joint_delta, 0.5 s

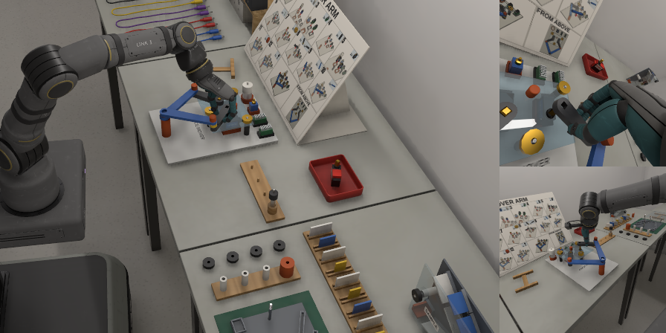R joints -138 -24 -109 97 -62 67 80, 525 52 84, -2 -2 -100, 83 -56 0, 12, tips 13 26 104, 16 50 105, 4 50 105. Torso joints 346. Camera 353 -1159 1134, 14 69 -71, 99 -16 4

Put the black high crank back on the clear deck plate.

R463483481486480533492488t503531485i500480490m500490495
